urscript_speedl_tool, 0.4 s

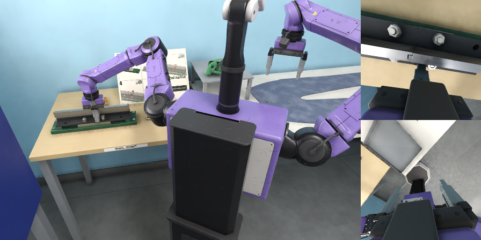R 372 359 833, 0 100 0, 91 0 -42, 94. L -419 668 1006, 0 100 0, 98 0 18, 0. Base. Camera 1527, -1 56 83, 100 1 0

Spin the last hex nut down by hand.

speedl(in_tool([0.000, 0.000, 0.000, 0.00, 0.00, 0.00]), a=5) # right
rq_move(0) # right
speedl(in_tool([-0.003, 0.100, 0.004, 0.00, 0.00, 0.00]), a=5) # left
rq_move(254) # left
set_base([0.000, 0.000, 0.000])
